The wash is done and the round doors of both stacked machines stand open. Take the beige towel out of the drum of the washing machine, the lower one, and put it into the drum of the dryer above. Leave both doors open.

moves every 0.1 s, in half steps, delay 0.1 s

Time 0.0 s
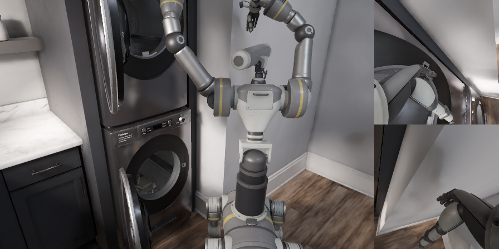C524 R587533648500600500508500600081t513490603i518589604m503590605r489590602l476588586e648536604 L488519634500600500492500400080t513510603i518411604m503411605r489410602l476412586e486542573

hold
R517508504500498504500 L510514505499504498500
R544520510503496512500 L524536515498510497500
R569532515504496517500 L535558525500514496500
R582538516505496518500 L540572529498516494500
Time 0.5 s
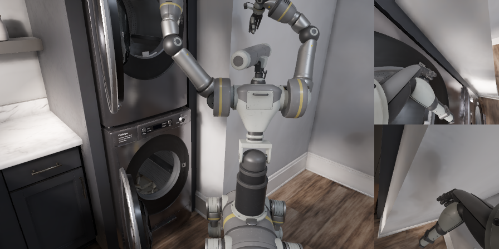C524 R593536649494600502506499600081t513490603i518589604m503590605r489590602l476588586e655538605 L491524636501600499487499401080t513510603i518411604m503411605r489410602l476412586e484544572

R585544517502498518500 L535584528496516493500
R587548520501500516500 L532594527495516492500
R583554529499500513500e587558494 L528600529495516492500
R577560538495500510500e571556495 L525602527493516493500
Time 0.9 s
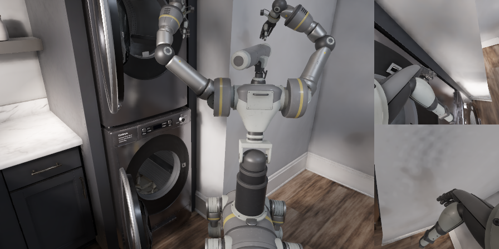C524 R612546653481598503505498600081t513490603i518589604m503590605r489590602l476588586e677549606 L499543642506600495475497403080t513510603i518411604m503411605r489410602l476412586e473555573

R570564545493502507500 L519604521494514494500
R563566550492506505500 L515606519492514495500
R560568552489506502500 L515606516491512497500
R559570550489506502500 L516606514491510497500
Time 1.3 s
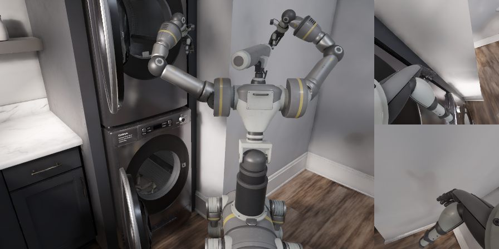C524 R627561663476597498508504600081t513490603i518589604m503590605r489590602l476588586e690562606 L504566647509599489464493407080t513510603i518411604m503411605r489410602l476412586e464569576

R558572549488510500500 L515606512492510498500
R556574547489510498500 L515606509490510499500
R555576548489510498500e519532500 L514606507488508500500
R552578547489512498500 L516606506488506500500
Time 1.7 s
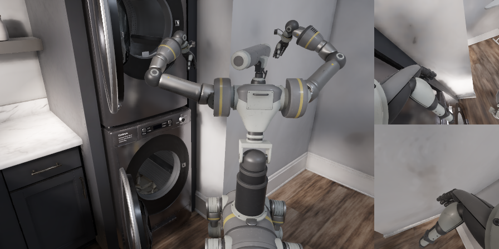C524 R639577674476597491514512598081t513490603i518589604m503590605r489590602l476588586e696571607 L507590649509598481457487410080t513510603i518411604m503411605r489410602l476412586e458584580

R549578547489514498500 L518606502489506502500
R548580548489514498500 L519608500489504505500
R548580548491514497500 L519608497490502507500
R545582544490514495500 L520606494490500507500
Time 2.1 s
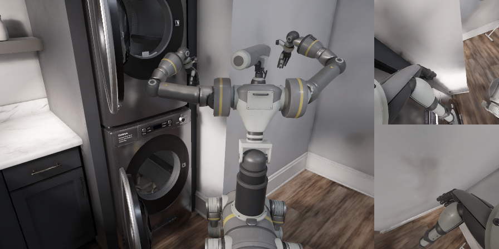C524 R650594684476596485524520595081t513490603i518589604m503590605r489590602l476588586e699578609 L511613649506596472455478414080t513510603i518411604m503411605r489410602l476412586e455599584

R542580539490514495500 L518604491488500508500
R538574537492514495500 L517606489489498509500
R534566530492512495500 L516606485492496510500
R528556525492510495500e497512509 L513604480492496510500e506566494
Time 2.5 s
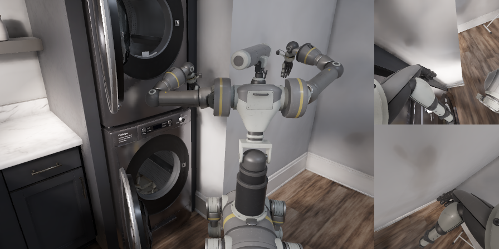C524 R659611692478596481535526590081t513490603i518589604m503590605r489590602l476588586e699585612 L515637647500594465457469415080t513510603i518411604m503411605r489410602l476412586e455613587

R517538515496508498500 L506604477493494512500e507562486
R506514506 L503604475495490510500e511566476
L500604471498488511500e512564466
R500498500 L495604470499488513500
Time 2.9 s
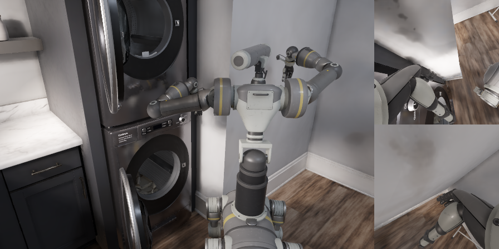C524 R663618695478595479539528588081t513490603i518589604m503590605r489590602l476588586e698587614 L516660641496592460465461414080t513510603i518411604m503411605r489410602l476412586e457628584

L485602469501486513500
L476598470503482515500
L465594468506478517500
L456590469510476520500
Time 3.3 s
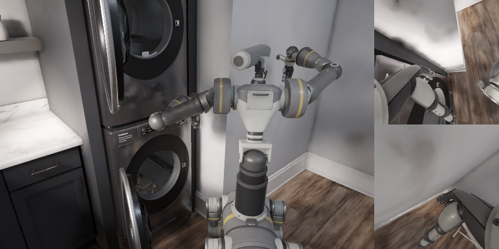C524 R663617695478595479539528588081t513490603i518589604m503590605r489590602l476588586e698587614 L512682635491591460480459411080t513510603i518411604m503411605r489410602l476412586e460640573

L448582472512476523500
L444572472514476525500
L441562471515474524500
L438552471517474522500
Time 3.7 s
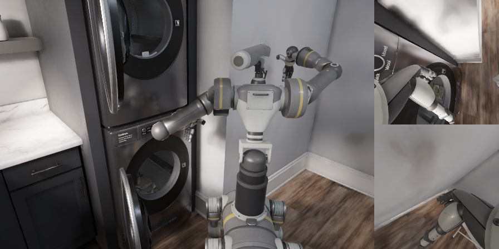C524 R663618695478595479539528588081t513490603i518589604m503590605r489590602l476588586e698587614 L500699628482593466504467406080t513510603i518411604m503410605r489410602l476412586e465647556

L439544473517478522500
L442536473517480522500
L448530474515482519500
L456524476511484517500
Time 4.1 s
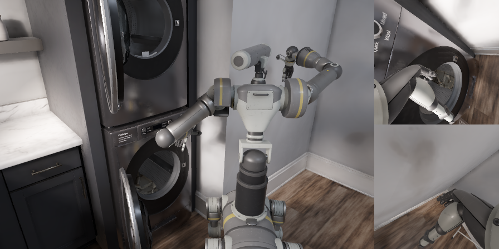C524 R663618695478595479539528588081t513490603i518589604m503590605r489590602l476588586e698587614 L486709622472593475526482405080t513510603i518411604m503410605r489410602l476412586e474650538

L472516482508490512500
hold
hold
L500500500
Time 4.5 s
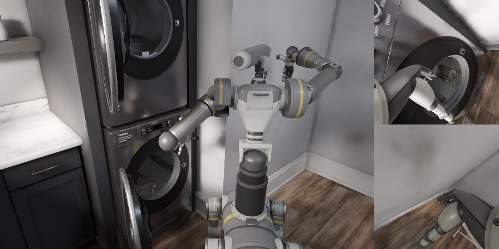C524 R663618695478595479539528588081t513490603i518589604m503590605r489590602l476588586e698587614 L482711619468592477531487406080t513510603i518411604m503410605r489410602l476412586e476651535

hold
R500502500
R499510503e503518505 L500508500
R500524504499500498500e506536513 L500518500e518524495
R500538504497500499500e512552518 L500530500497500499500e530538490
R500546504e516562521 L500538500e531540492
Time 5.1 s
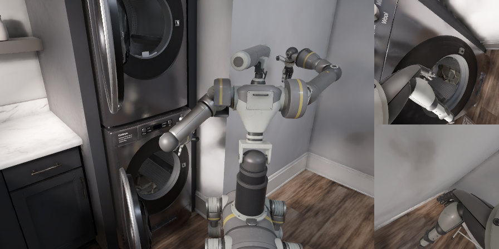C524 R662620695479595479539528588081t513490603i518589604m503590605r489590602l476588586e699590615 L482713619468592476531487406080t513510603i518411604m503410605r489410602l476412586e478653534

R502552503498500501500e519568521 L500546500498500501500e532540494
R501554502498500501500e519570521 L501550497e533540495
R501552502e519568521 L499548498e531534497
R499544503e517564522 L500542500500500500500e526528500
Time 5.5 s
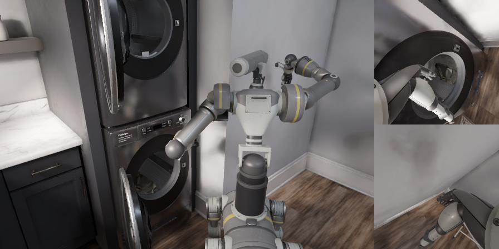C524 R663632696478595477539530587081t513490603i518589604m503590605r489590602l476588586e703605620 L482723619468591475531485406080t513510603i518411604m503410605r489410602l476412586e485662533

R501544502497500499500e517564522 L500544500e524526501
R500544500e514564522 L500544500e524524501
R500540500e515558519 L500540500500500500500e523522502
R499538498e514556517 L499538498e523520502
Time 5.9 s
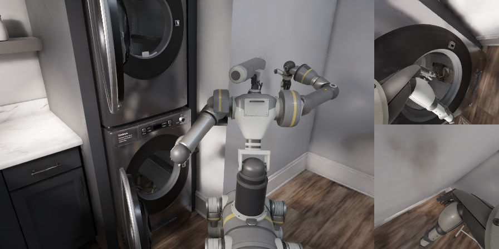C524 R663643697478595476539531587081t513490603i518589604m503590605r489590602l476588586e706620625 L482733619468591474531485406080t513510603i518411604m503410605r489410602l476412586e491667533

R499534498e512554518 L501534497e521516503
R500532500e512552518 L500532500e521516503
R500536500e512554518 L500538500e522518505
R500540500e512558518 L500542500e525520505
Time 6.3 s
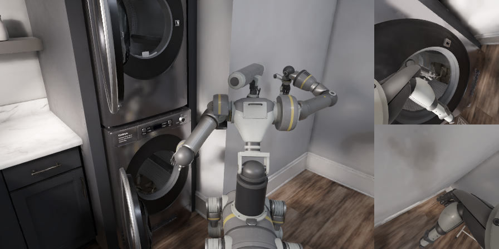C524 R663650697478595476539531587081t513490603i518589604m503590605r489590602l476588586e709632629 L482741618468591474531484406080t513510603i518411604m503410605r489410602l476412586e495671533

R499538498e510560520 L500540500e525520505
R501536497e509558518 L500536500e523520506
R501534497502500499500e508554516 L500536500e523520506
R499534498e508552516 L501538502e523522506
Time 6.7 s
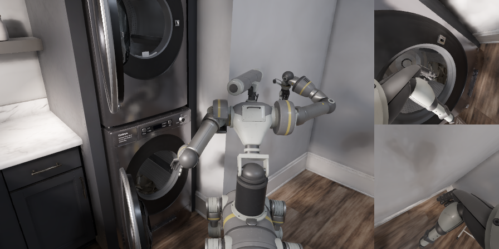C524 R663659696478595476539531587081t513490603i518589604m503590605r489590602l476588586e711644633 L482750618468591474531484406080t513510603i518411604m503410605r489410602l476412586e500676535

R499532498e506554517 L499538503502500499500e523522506
R501530497501500502500e505552516 L499536503e523522506
R500530496503500501500e505554516 L501536502503500501500e523524506
R500528496e502552518 L501532502e525524505
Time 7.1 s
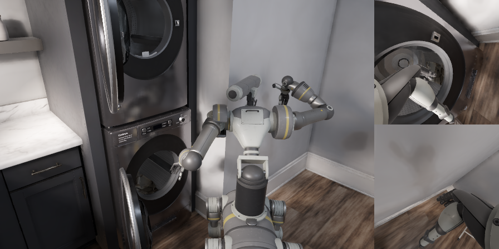C524 R663666696478595478539529587081t513490603i518589604m503590605r489590602l476588586e713656636 L482758619468591475531485406080t513510603i518411604m503410605r489410602l476412586e505681536

R499518498e501546521 L499526503503500501500e522520505
R501508497502500499500e498532516 L500516504e518516502
R501500497e498516508 L499506503502500499500e512510500
L500500500
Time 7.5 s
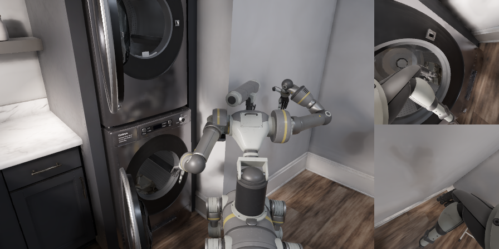C524 R663670695479595479539528588081t513490603i518589604m503590605r489590602l476588586e713666640 L482764620468592476531487406080t513510603i518411604m503410605r489410602l476412586e510685537

hold
R499506503
hold
L492506503502498499500
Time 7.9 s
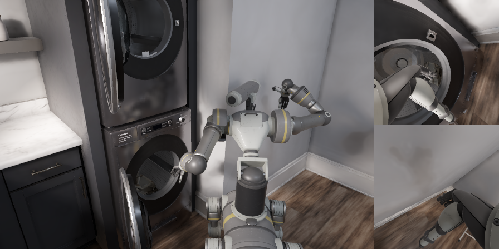C524 R663670695479596479539528588081t513490603i518589604m503590605r489590602l476588586e713666640 L482764620468592477531487406080t513510603i518411604m503410605r489410602l476412586e511686537

L473518517506492498500
L452530533511484498500
L439536542512480497500
L431540547514478496500
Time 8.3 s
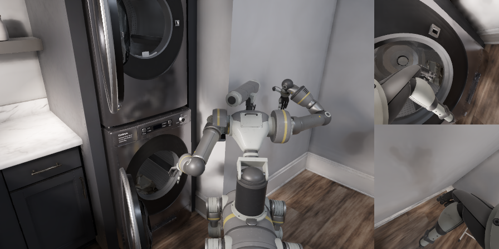C524 R663670695479596479539528588081t513490603i518589604m503590605r489590602l476588586e713666640 L476767624471593479537491408080t513510603i518411604m503410605r489410602l476412586e509691540

L425542553514478496500
L420542557516476495500i500501500m500501500r500501500
L418542558516474495500
L419540559516474495500t500499500l500501500
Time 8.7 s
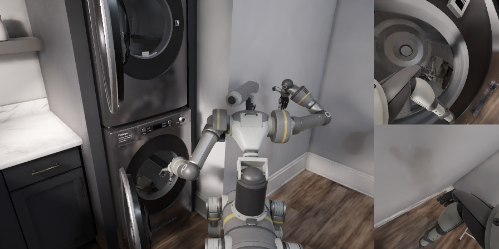C524 R663670695479596479539528588081t513490603i518589604m503590605r489590602l476588586e713666640 L460776635477596485552499415080t513510603i518411604m503411605r489410602l476412586e502705551

L422538560516474495500
L422538560515474493500
L421538563512474492500l500501501
L424538566512472492500r500501500
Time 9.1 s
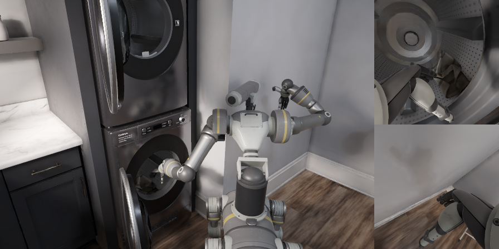C524 R663670695479596479539528588081t513490603i518589604m503590605r489590602l476588586e713666640 L441786650486599493570505429080t513509603i518412604m503411605r489411602l477413586e495720572

L427538568511472491500
L435540566508472490500m500501500l499500500
L444546557506474491500l500499500
L457550547505476492500t500499501i500501501
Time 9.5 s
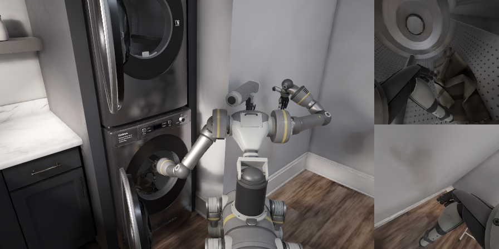C524 R663670695479596479539528588081t513490603i518589604m503590605r489590602l476588586e713666640 L427794663493600498582504444080t513509603i518412604m503411605r490412602l477414587e491726588

L468548535503482493500
L481536522502488496500
L494520509499494498500
hold
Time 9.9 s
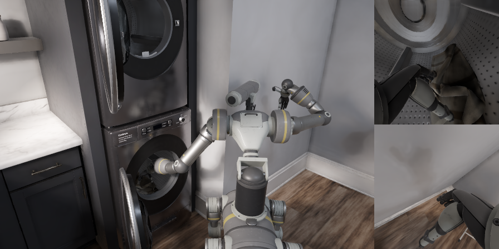C524 R662670695479596479539528588081t513490603i518589604m503590605r489590602l476588586e713666640 L420803672499600500590501456080t513508604i518413605m503412605r490412602l477413586e489729606

hold
L499500498
L497510499500496500500m500501500r500501500
L497538502502490499500
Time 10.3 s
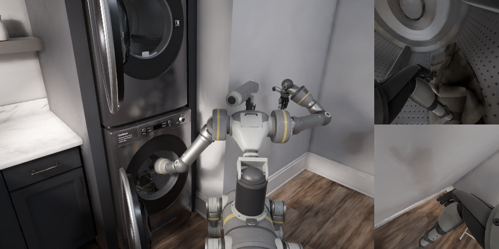C524 R663670695479596479539528588081t513490603i518589604m503590605r489590602l476588586e713666640 L420804672499600499590501457080t513508604i518413605m503412605r490412602l477413586e489730608

L496560505501488497500t500498500r500502500l500501500
L496564505499490498500t500499500i500501500m500502500l500501501
L498554504499492498500t500497500i500503500m500503500r500502500
L500540500t500495501i500502500m500501500r500505500l500502502
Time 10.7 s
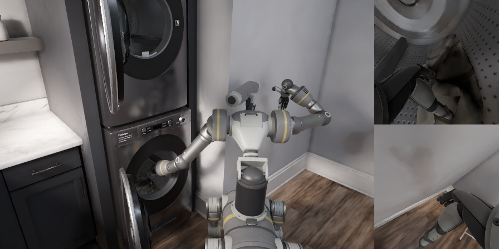C524 R663670695479596479539528588081t513490603i518589604m503590605r489590602l476588586e713666640 L419816673500600499593500464080t513507604i518414605m503414605r490414602l477414587e491730619

L500524500t500486502i500505502m500503501r500506500l500505503
Lt500481502i500508502m500505501r500506500l500506503
Lt501477500i500512502m500506501
Lt502470496i499516501m500509500
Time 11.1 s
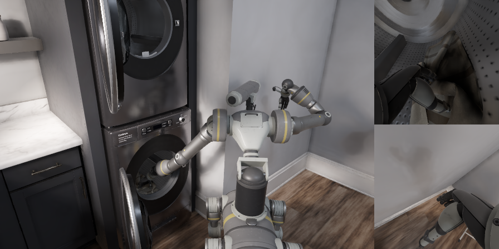C524 R663670695479596479539528588081t513490603i518589604m503590605r489590602l476588586e713666640 L418819674499600500594501465060t513492606i518421607m503418605r489418602l477419589e490728628

Lt502473493i499516499m500511500r500504501l500502501
Lt502473488i500522495m500520498r500507500l500505502
Lt501483491i500517495m500518498r500510500l500508502
Lt501486492i500517494m500520497r501512500l500510501
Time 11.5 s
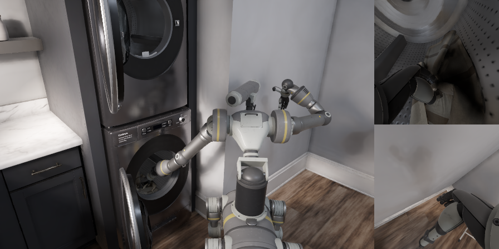C524 R663670695479596479539528588081t513490603i518589604m503590605r489590602l476588586e713666640 L418819673499600500594501465011t515460598i517442605m504431604r489423602l477423591e490729628

Lt501490495m500514498r500511501l500510500
Lt501489495i500515496m500511499r500511501l500510500
Lt501488494i500515495m500508499r500511500l500510500
Lt501487494i500516495m500507499r500512500l500511500
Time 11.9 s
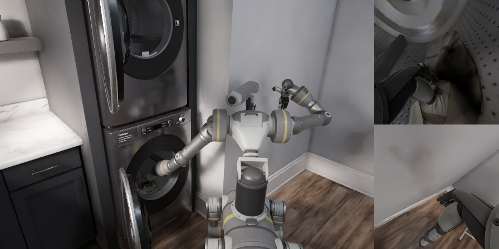C524 R663670695479596479539528588081t513490603i518589604m503590605r489590602l476588586e713666640 L418820673499600500594500465002t515459598i517444605m504444603r489436602l477436592e490728628

Lt501486493i500517495m500507499r501511500l500508500
Li499517494r501505499l500505500
Lt501485492i499518494m500507498r501506498l500503500
Lt501483491i499518493m500508498r501506498l500503500
Li500519493r501504499
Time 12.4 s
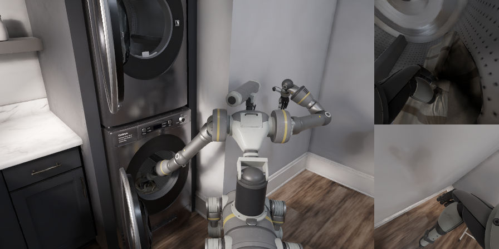C524 R663670695479596479539528588081t513490603i518589604m503590605r489590602l476588586e713666640 L418820673500600499594500465000t515459599i517445605m503447604r489443602l477448592e490728628

hold
Lt501483490m500508497l500501500
L505500497498500501500i499520493m500509497l500501500
L507478496498500508500t501482490
L508458495498500516500l500501500
